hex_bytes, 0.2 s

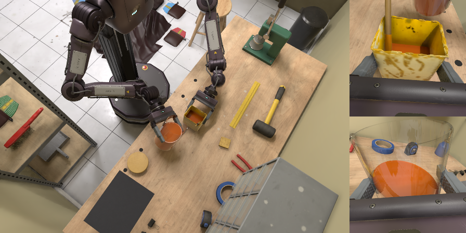R 23 1012 299, 48 17 -86, -77 -38 -51, 99. L 142 1101 419, -50 43 -75, -83 0 55, 90. Camera 1157, 3 93 36, 100 -3 0

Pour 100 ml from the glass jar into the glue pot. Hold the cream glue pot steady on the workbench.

87E76175B79B7F367E333800800801800800800412
